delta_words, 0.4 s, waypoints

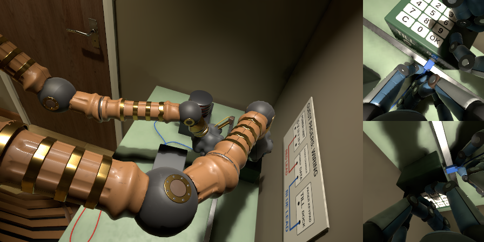R 353 730 553, 25 95 20, -2 -20 98, 0, tips 0 35 115, 17 0 174, 0 -7 139, -22 0 179. L 253 787 587, 56 83 5, 75 -48 -45, 0, tips 0 -35 115, 11 -1 178, 0 7 140, -9 -1 177. Base. Camera 832, 9 72 69, 99 -13 0

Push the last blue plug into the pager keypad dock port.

R left 7 up 16 away 1 tipnear 3 ccw 3 tipleft 1t500498504i509500505m500495492r500500500 L right 2 down 1 near 3 ccw 1t500501506i488505493m500506491r512506493 B500500500
